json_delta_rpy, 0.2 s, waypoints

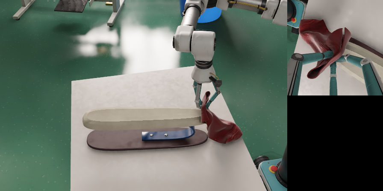R 495 -11 172, -4 0 -100, 99 -13 -4, 6, tips 0 -10 200, -5 5 198, -11 1 201. Base. Camera 824 988 1142, -8 -75 -66, -99 14 -5

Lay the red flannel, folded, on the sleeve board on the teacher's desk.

{"arm": {"position": {"x": 25.7, "y": -3.6, "z": -1.1}, "rotation": {"roll": 0.4, "pitch": 1.6, "yaw": 0.0}, "grip": 0.02, "thumb": {"thumb_x": 0.0, "thumb_y": 12.4, "thumb_z": -4.3}, "index": {"index_x": -4.8, "index_y": -11.2, "index_z": -4.1}, "middle": {"middle_x": 20.3, "middle_y": -6.1, "middle_z": -8.2}}}
